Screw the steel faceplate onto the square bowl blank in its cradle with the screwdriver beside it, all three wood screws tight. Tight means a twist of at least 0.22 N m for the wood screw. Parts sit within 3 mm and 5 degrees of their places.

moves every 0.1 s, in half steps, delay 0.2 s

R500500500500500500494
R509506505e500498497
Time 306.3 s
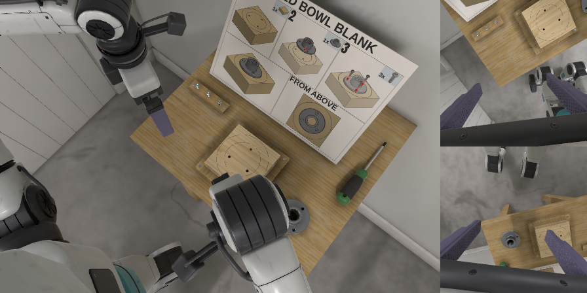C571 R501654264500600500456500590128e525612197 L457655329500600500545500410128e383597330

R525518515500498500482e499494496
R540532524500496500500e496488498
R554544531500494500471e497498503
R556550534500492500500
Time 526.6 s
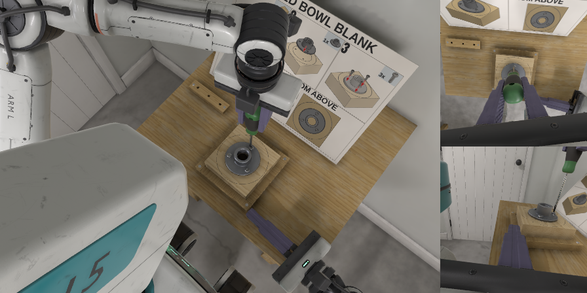C571 R505699282432517571572500569000e567661165 L507659319499600500596501472031e432586328

hold
L500500500502498499500
hold
L498500501500500500500
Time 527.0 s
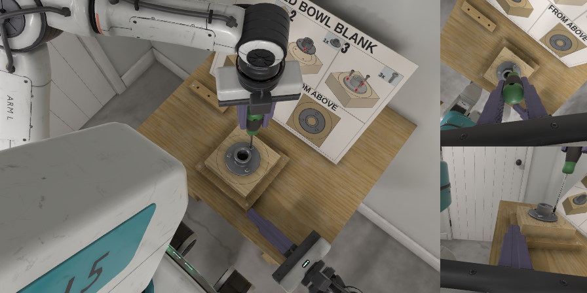C571 R505699282432517571572500569000e567661165 L507659319500600500600500507031e433585327

hold
L500502500
L500506500
L500508500
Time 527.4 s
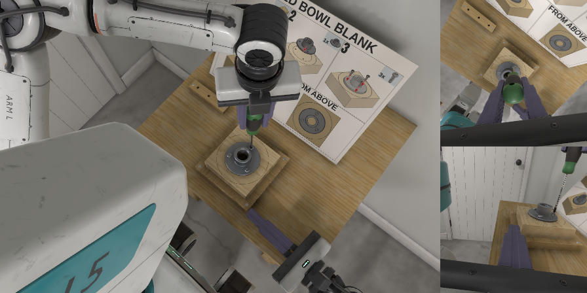C571 R505699282432517571572500569000e567661165 L507659319500600500600500508031e432585327

L498510501
L498514501
L500516503501508502500
L501518502501544502500
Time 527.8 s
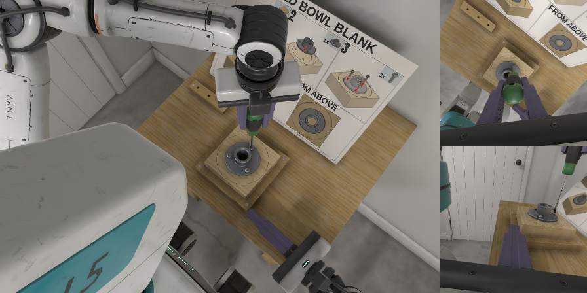C571 R505699282432517571572500569000e567661165 L507660319500600500600500508031e432585328

L501518502501584502500
L498518501500604500500e503530528
L498518501498608501500e501530526
L498518501498610501500e504532526
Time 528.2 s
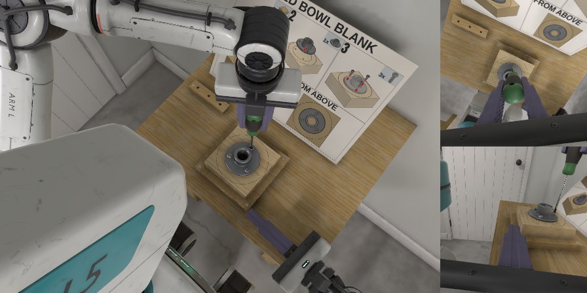C571 R505699282432517571572500569000e567661165 L507660319500600501594500467031e433589331

L500518500498610501500e504532526
L500518500500610500500e504532526
L498518501498610501500e506534525
L498516501498610501500e505534524
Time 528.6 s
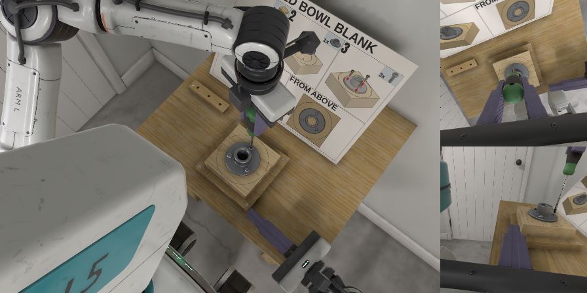C571 R505699282432517571572500569000e567661165 L507660319500600501543501410031e434595336

L498516501498610501500e505532521
L498516501498610501500e507530520
L498516501498610501500e507530517
L498516501500610503500e507532517
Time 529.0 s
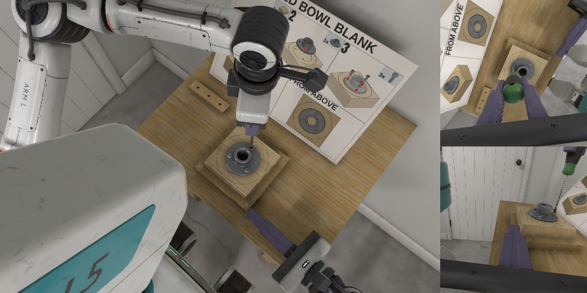C571 R505699282432517571572500569000e567661165 L507660320501600501465501406031e434600340

L497516500500610503500e509532516
L498516501500610503500e508528514
L500516500500610503500e511528512
L500516500500610503500e510528510
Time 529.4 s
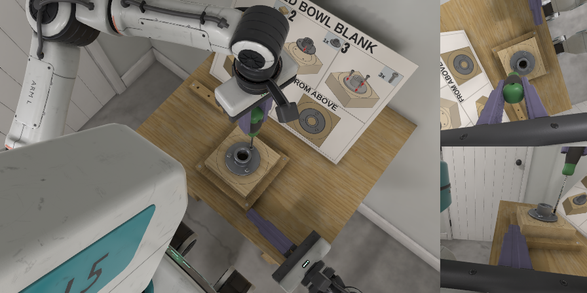C571 R505699282432517571572500569000e567661165 L507660320501600500408501460031e436605343

L500518500500612503500e510530510
L500518500500610503500e510530510
L500520500500610503500e509528509
L500520500500610503500e509528509
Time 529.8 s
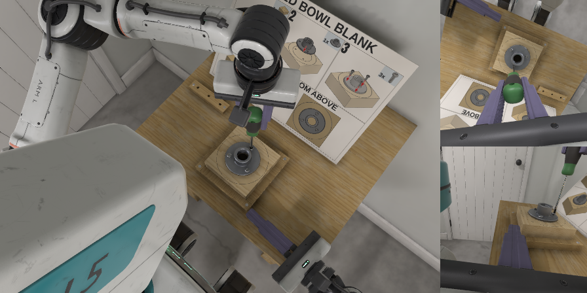C571 R505699282432517571572500569000e567661165 L507660320501600500408501538031e438610344

L498520501500610503500e509526509
L497520500500610503500e507524507
L497520500500600503500
L497520500500562503500
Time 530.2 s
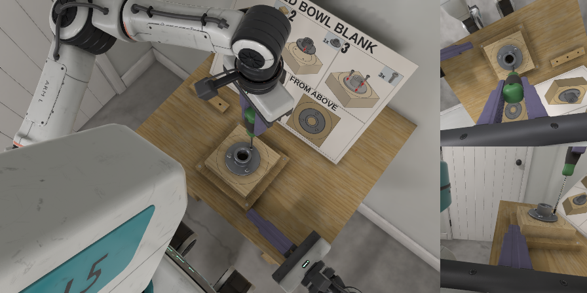C571 R505699282432517571572500569000e567661165 L507660320501600500464500593031e439614345

L498520501500522503500
hold
hold
L498512501
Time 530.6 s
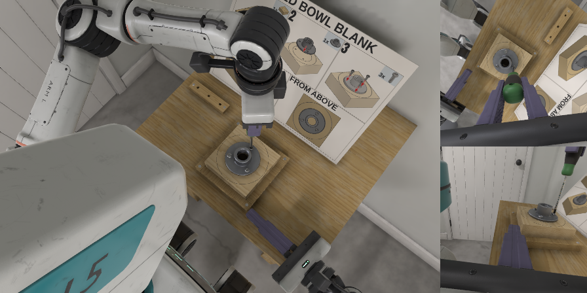C571 R505699282432517571572500569000e567661165 L507660319501600500501500600031e440615346

L497504500
L499500498500490503500
L499496498500472503500
L500498500500442503500e492464489
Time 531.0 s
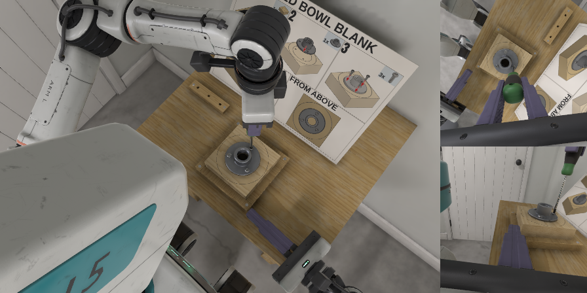C571 R505699282432517571572500569000e567661165 L507660319501600500498500600031e440615346

L498500501500414503500
L497500500498400501500e489472491
L497500500500398500500
L499500498500398500500
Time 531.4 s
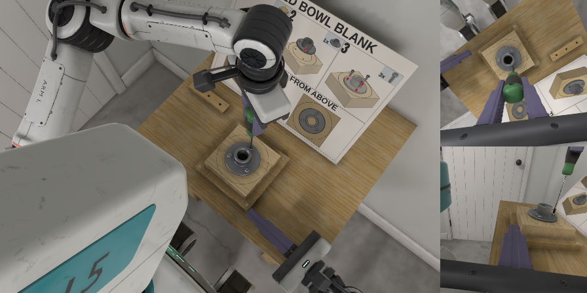C571 R505699282432517571572500569000e567661165 L507660320500600500442500582031e437609344

L500500500498398501500e496478491
L500500500498400501500
L500500500498400501500e495478489
L500500500500398500500
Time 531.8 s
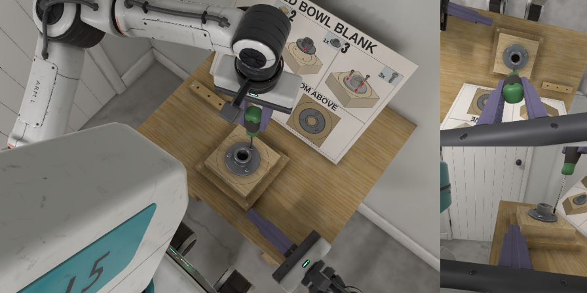C571 R505699282432517571572500569000e567661165 L507660320500600500404500527031e436606342

L499502498500398500500e495478489
L500502500500398500500
L500500500498398501500
L500500500498398501500
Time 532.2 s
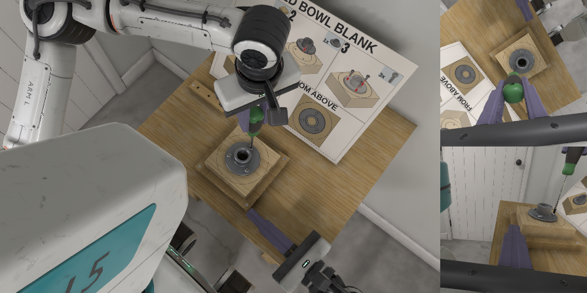C571 R505699282432517571572500569000e567661165 L507660320501600500418501443031e435600340

L499500498500398500500
L499500498500398500500e494474482
L502498499500400500500
L502498499500400500500
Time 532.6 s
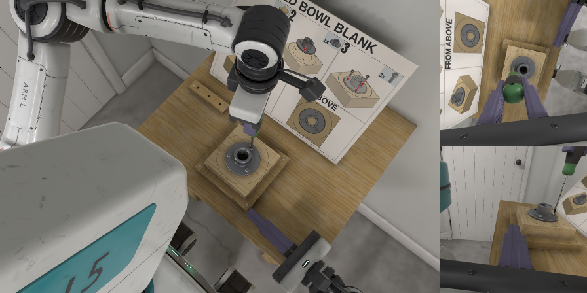C571 R505699282432517571572500569000e567661165 L507660320500600500483500402031e434595337

L500498500500398500500e496474478
L500500500500398500500
L500500500500398500500e495472476
L500500500500398500500
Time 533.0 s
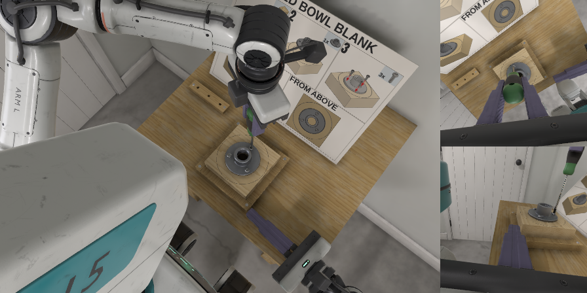C571 R505699282432517571572500569000e567661165 L507660319500600500557500418031e433590332

L500498500500398500500
L500500500500398500500e499494491
L500502500500406500500
L500502500500442500500
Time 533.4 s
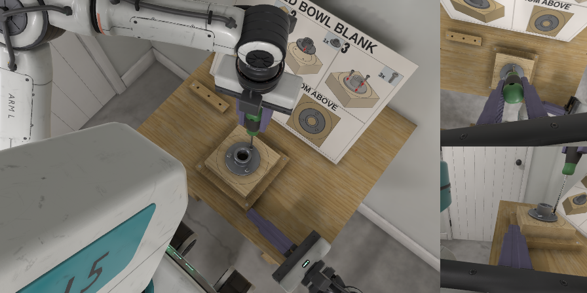C571 R505699282432517571572500569000e567661165 L507660319500600500598500482031e433586328

hold
hold
hold
L500502500
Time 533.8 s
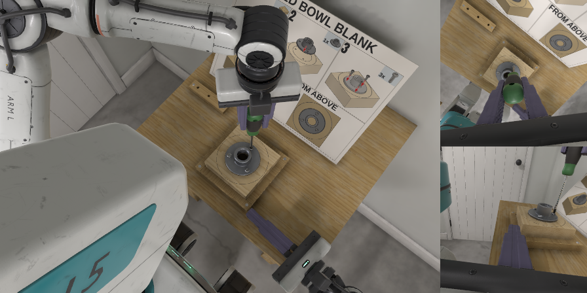C571 R505699282432517571572500569000e567661165 L507660319500600500600500507031e432585327

L500504500
L499508498
L499512498
L497516500
L498522501498506501500
L498522501498542501500
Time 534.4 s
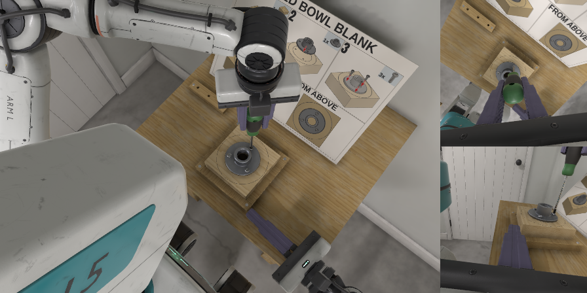C571 R505699282432517571572500569000e567661165 L507660319500600500600500507031e432585327

L498522501498582501500
L498522501498600501500e502532530
L498522501498602501500e504530526
L498524501498602501500e505532528
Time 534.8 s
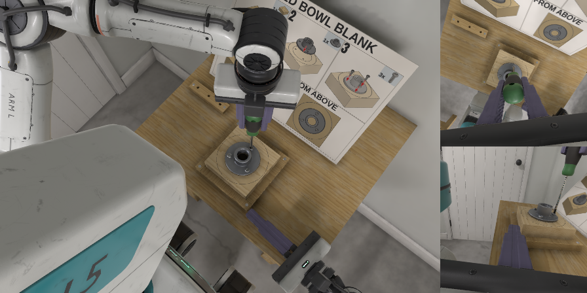C571 R505699282432517571572500569000e567661165 L507660319500600500594500467031e433589332

L500524503498604501500e505534528
L500524503498604501500e507534527
L500524503498602501500e506534525
L498524501498602501500e506532523
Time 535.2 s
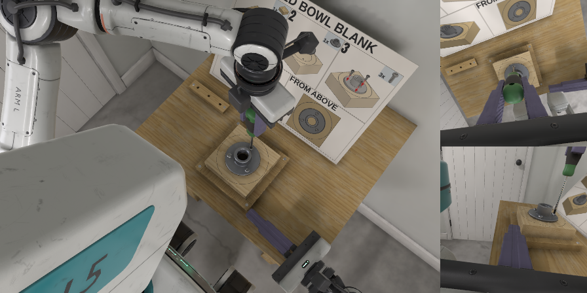C571 R504699282432517571572500569000e567661165 L507660319500600501545500410031e433595336

L498524501498604501500e505532521
L498524501498604501500e507532520
L500524503500602503500e507534520
L500524503500602503500e508534519
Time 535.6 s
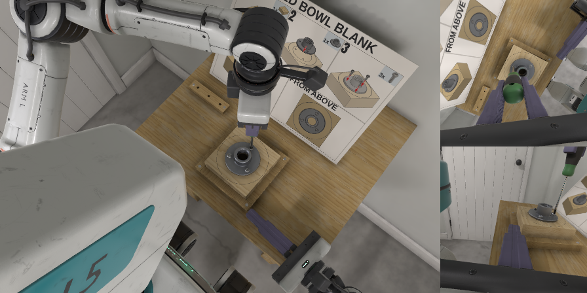C571 R505699282432517571572500569000e567661165 L507661320501600501469501405031e434600340

L500524503500602503500e507532517
L498524501500604503500e506532515
L498524501500604503500e508530514
L498524501500602503500e507528513
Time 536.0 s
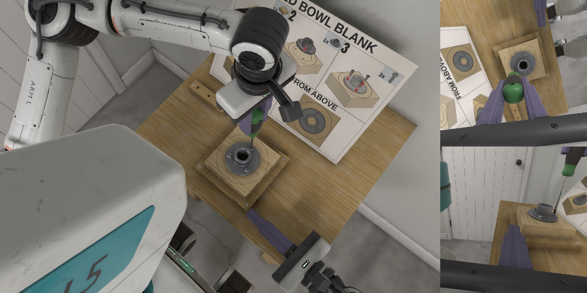C571 R505699282432517571572500569000e567661165 L507661320501600501412501453031e436605342

L500524500500596503500e508528511
L500524500498562504500
L500524500498524504500
hold
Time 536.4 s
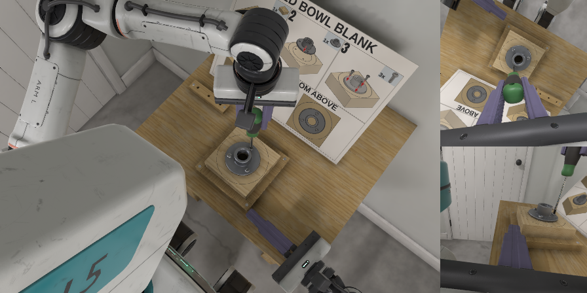C571 R505699282432517571572500569000e567661165 L507661319501600501402501522031e437609344

hold
L497522500498528501500
L497522500498550501500
L500522500498536504500
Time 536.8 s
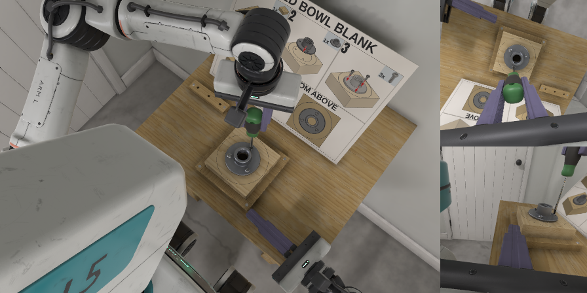C571 R505699282432517571572500569000e567661165 L507661319501600501404501529031e437609344

L500520500498514504500
hold
hold
hold
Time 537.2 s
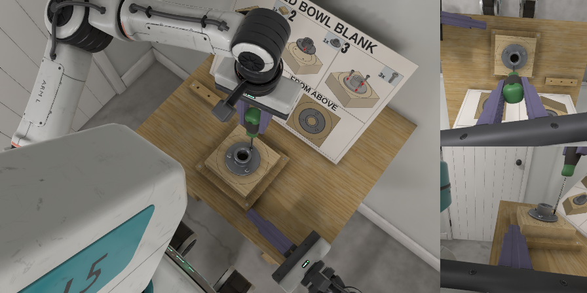C571 R505699282432517571572500569000e567661165 L507661319501600501413500549031e438610344

L498522501498528504500e501510504
L498522501498550504500e502516506
L497522500500538503500e502516506
Le501512504
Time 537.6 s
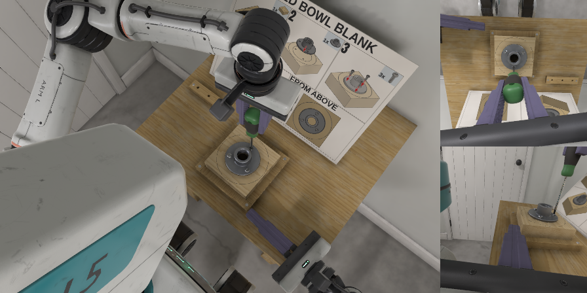C571 R505699282432517571572500569000e567661165 L507661319501600501420501560031e438611345

L498522501498504504500
hold
hold
hold
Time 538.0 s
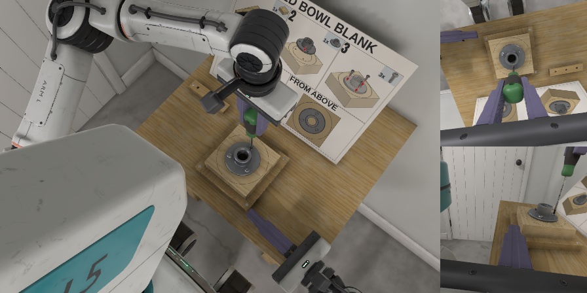C571 R505699282432517571572500569000e567661165 L507661319501600501427500569031e438611345

L497522500500528503500
L497522500500550503500
L498522501498536504500
L500522503498514504500
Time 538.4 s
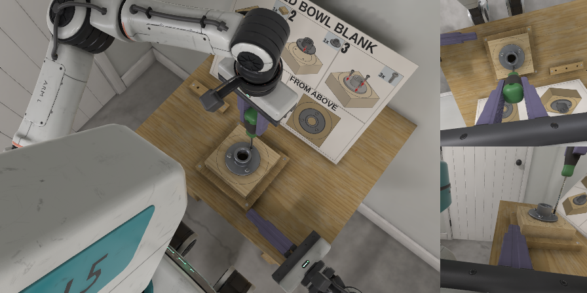C571 R505699282432517571572500569000e567661165 L507661319501600501437500578031e438613345

hold
hold
L498522501500528503500e500506503
L498524501500550503500
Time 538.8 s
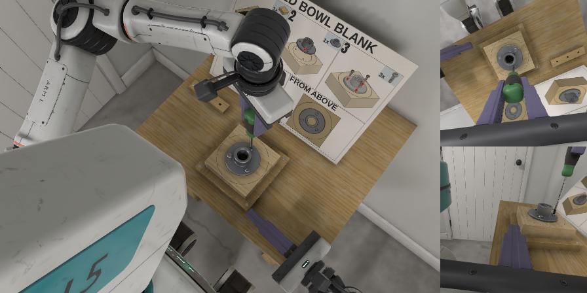C571 R505699282432517571572500569000e567661165 L507661319501600501446500584031e439613345

L498522501500536503500
L498522501498514504500
hold
L498522501
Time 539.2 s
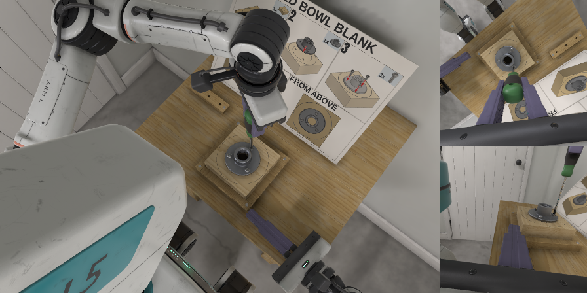C571 R505699282432517571572500569000e567661165 L507661319501600501467500594031e439614345

L498522501500502503500
hold
L498522501500506503500
L498522501500528503500
L498522501500546503500
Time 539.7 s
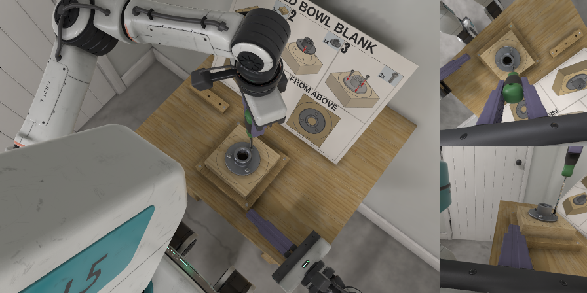C571 R505699282432517571572500569000e567661165 L507661319501600500469500595031e439614345

L500522503500536503500
L500524503500518503500
hold
hold
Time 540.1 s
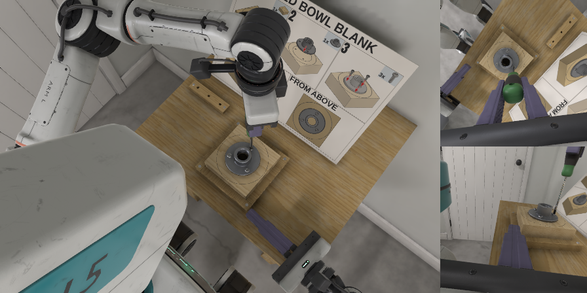C571 R505699282432517571572500569000e567661165 L507661319501600500490500600031e440615346

L498524501500512503500
L498524501500520503500
L498524501500518503500
L497524502500512503500
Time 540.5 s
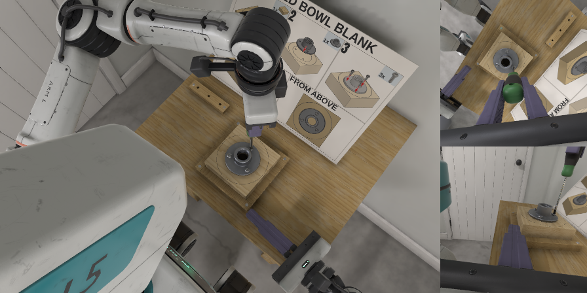C571 R505699282432517571572500569000e567661165 L507661319501600500496500600031e440616346

hold
hold
hold
L498524501500516503500
